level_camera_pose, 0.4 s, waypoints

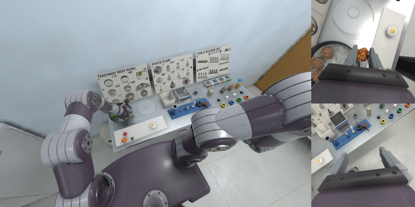R 391 583 265, 7 75 66, 99 0 -10, 94. L -187 778 427, 47 84 26, 48 0 -88, 35. Base. Camera 884, 0 83 56, 100 0 0
R598646316507575566599500490094 L453695357547584526548500412035 B500500500

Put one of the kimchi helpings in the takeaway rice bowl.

R598646316507575566599499490094 L432694355546585526548500412032
